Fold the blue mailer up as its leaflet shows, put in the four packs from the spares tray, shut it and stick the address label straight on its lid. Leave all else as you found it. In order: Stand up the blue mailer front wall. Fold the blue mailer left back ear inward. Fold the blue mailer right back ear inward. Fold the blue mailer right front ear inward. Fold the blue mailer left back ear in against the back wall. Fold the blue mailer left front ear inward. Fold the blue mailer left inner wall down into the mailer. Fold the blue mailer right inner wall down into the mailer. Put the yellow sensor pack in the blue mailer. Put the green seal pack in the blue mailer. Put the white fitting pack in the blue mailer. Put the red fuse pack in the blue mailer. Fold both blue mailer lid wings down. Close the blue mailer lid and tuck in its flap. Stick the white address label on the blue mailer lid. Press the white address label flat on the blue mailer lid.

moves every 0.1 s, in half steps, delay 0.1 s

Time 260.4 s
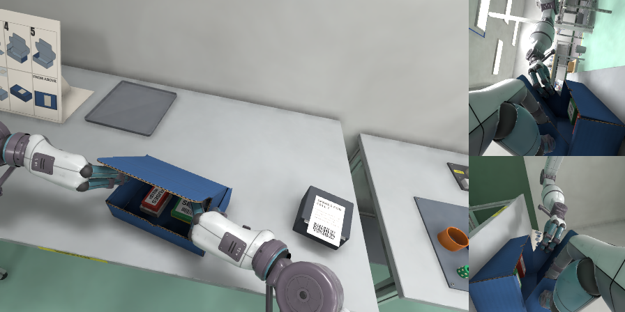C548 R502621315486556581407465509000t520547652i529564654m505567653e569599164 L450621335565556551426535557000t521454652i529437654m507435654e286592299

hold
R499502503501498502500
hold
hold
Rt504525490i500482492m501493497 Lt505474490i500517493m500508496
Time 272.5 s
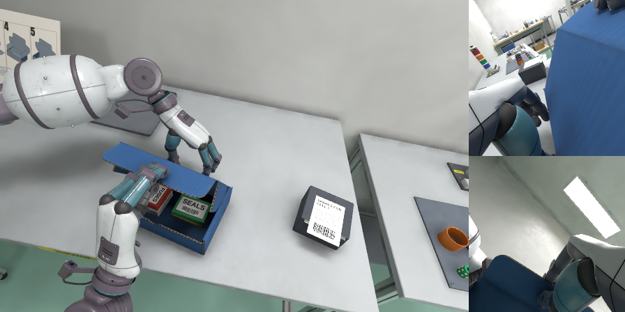C548 R475596319537494593498400494000t521545652i529562654m506564653e541637193 L487633355504598483404509526061t520483653i529402655m506402655e358592330

R502530506513502495500 Lt502499500i501500499
R503530507509500494500 Lt503499500
R504528509505500496500e500498504
R504526511
R505522513500500500500 Li501501500
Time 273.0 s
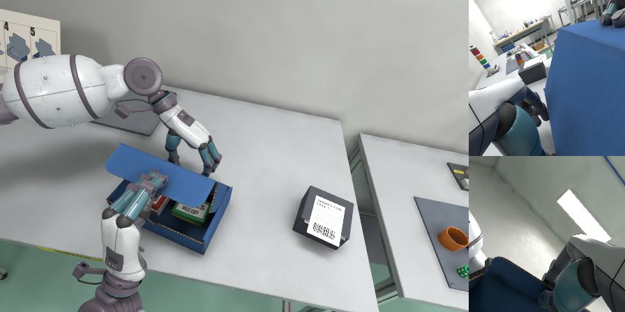C548 R474601319537483591494401484000t521546652i529562654m506563653e539638193 L487633355504598483404509526060t520482653i530401654m506402655e359592330

R504518511 Lt504500500
R506514510m501494497
hold
Li500501500
Lt504499500
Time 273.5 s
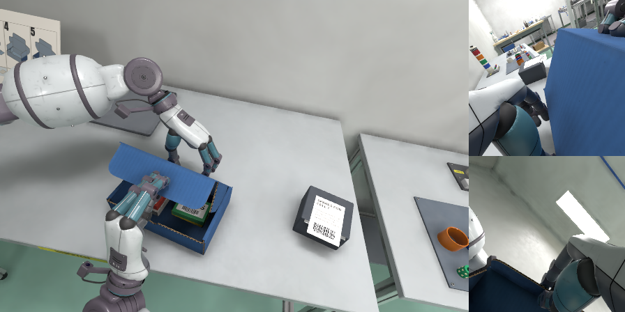C548 R475603320536482592494402483000t522545653i529562654m506563652e539638193 L487633355504598483404509526060t520482653i530402654m506402655e359592330

hold
R504510509 Lt505499500
R505512513
R507514517
R507516519
R507516517496502501500
Rt504534485m500492496 Lt506500501i501501501
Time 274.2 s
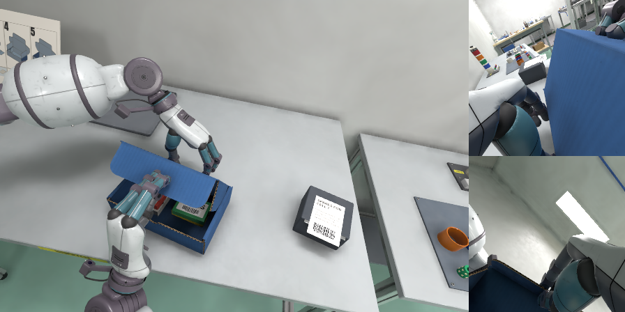C548 R475603321536481591493402483000t522546653i529563655m506564653e539638194 L487633355504599483404509526060t520482653i530402654m506402655e359592330

hold
hold
Rt502518494i500487495m501495498
Rt501500500i500499500m501500500 Lt507499500
Rt500499500i500501500
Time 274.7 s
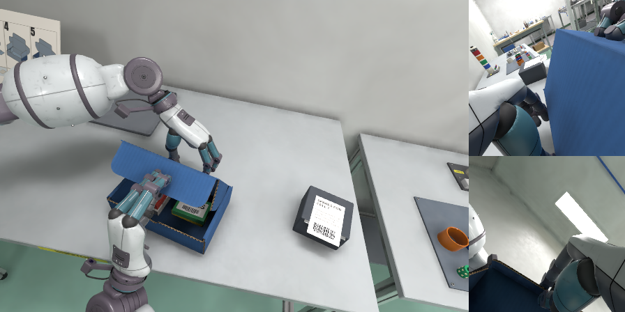C548 R475604321536481591493402482000t521545653i529564655m506565653e538638194 L487633355505599483404509526060t520482654i530402655m506402655e359592330

Rm500500499
Rt500500499i500498499m500499499 Li500500499
Rt500500499i500498499m500499499
Rt500496499i499503499m500503499
Rt500492500i500511498m499509499
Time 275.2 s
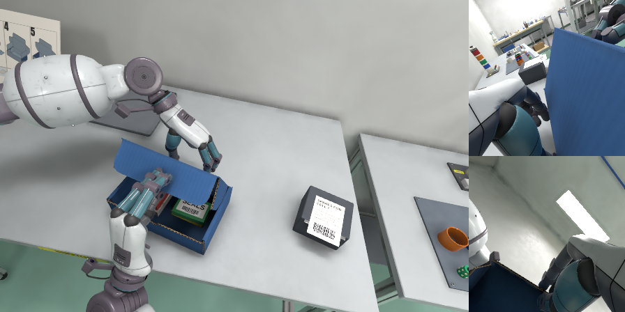C548 R476605322537482591494402484005t522543653i530568656m506568654e538639194 L487633355504598483404509526060t522482653i530402655m506402655e359592330

Rt500489501i500515497m499514500
Rt500489501i500518497m499517500 Lt505500499
R503500503t500490500i500518497m500518500
Rt500490500i500517498m500517500
Rt500494500i501507501m501512500 Lt502499500
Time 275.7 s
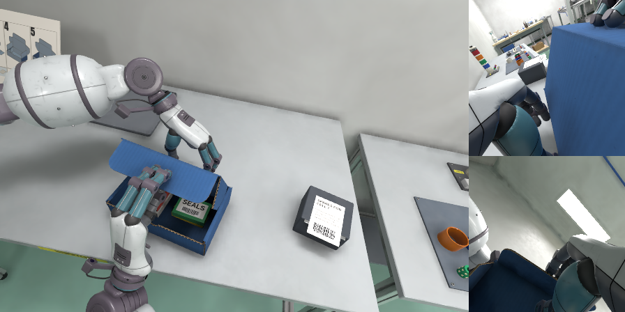C548 R476605323537483591494401484040t521529653i529590652m505590653e538639194 L487633355504598483404509526060t524483653i530402654m506402655e359592330

Rt500498500i500497503m500505500 Lt500499500
R495496487i500493503m500494501
R485488467i500493501m500491501e507498484 Lt498499501
R480482454498500501500i500494501
R483482457496500501500 Lt497500500
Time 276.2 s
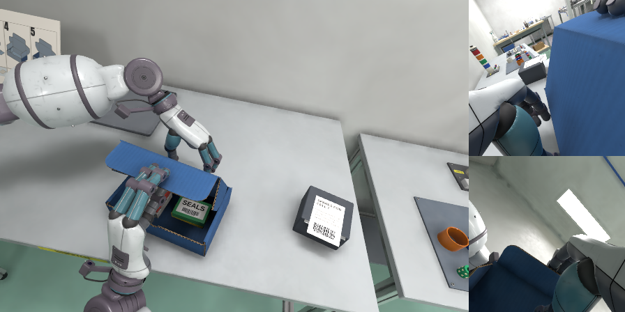C548 R475604320537484591494401485049t521524653i530593654m506595654e538639193 L487633355504598483404509526060t525482653i530402654m506402655e358592330

R488484464491500504500t500501500i500499500
R491478471483500507500i500499499
R490472476478498509500i500501499m500499500e509496486
R492468480476498510500i500501500
R493466483476498510500m500501500
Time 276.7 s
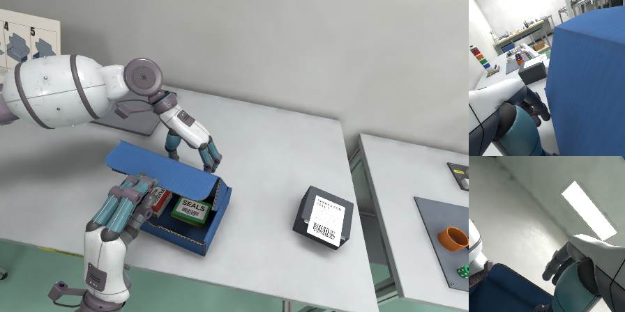C548 R471599311537496593498400496045t521525653i530590654m506592654e540639187 L487633355504598483404509526060t522482653i530402654m506402655e358592330

R497464486476500510500t500504500i500497500m500499500
R499462492474500510500t500500501i500499500
R499460498475500512500t500502500i500499500e505486528
R503456507477500511500t500499500i500501500m500499500
R506454515476500510500
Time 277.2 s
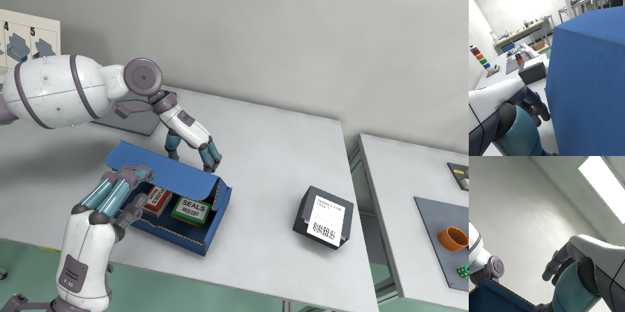C548 R471591308536520591508402519043t521526653i530589654m506590654e541637189 L487633354504598483404509526060t522482653i530402654m506402655e358592330

R506460521476500510500
R508472525476500510500
R510484530478500509500
R512492536480500508500
R516498541480500508500
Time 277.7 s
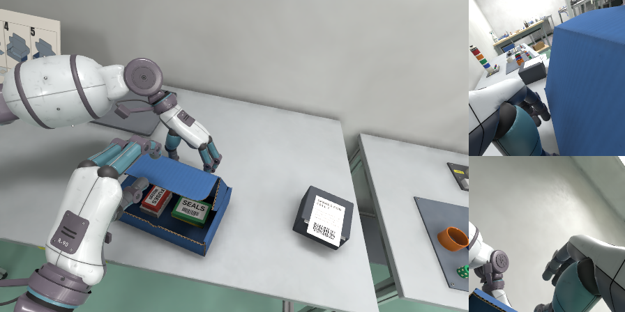C548 R472583314533542584515409539043t521526653i530590654m506590654e541632202 L487633355504598483404509526060t522482653i530402654m506402655e358592330

R518502545481500507500
R514500535487500505500
R507500519
hold
hold
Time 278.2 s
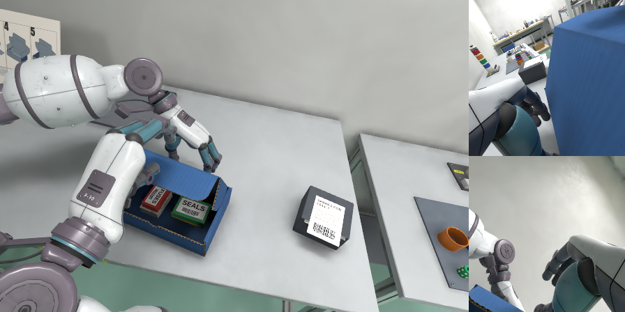C548 R476584323531555578520416551043t521526653i530590654m506590654e541628210 L487633355504598483404509526060t522482653i530402654m506402655e358592330

hold
hold
R503514503498500501500
R505530502496498501500
R502542495494498502500
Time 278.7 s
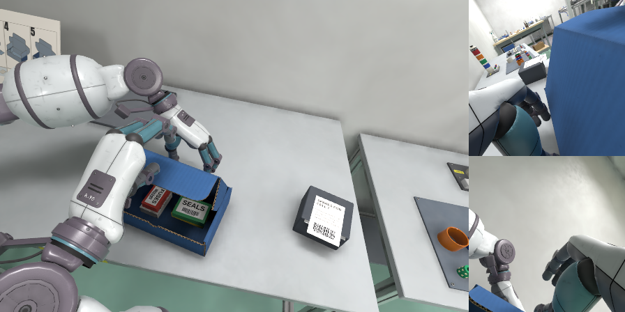C548 R476585323531555578520416551043t521526653i530590654m506590654e541628209 L487633355504598483404509526060t522482653i530402654m506402655e358592330

R497546486493500503500
R493550483491500504500
R493552483489500504500
R496554489487500505500
R496552495489500504500
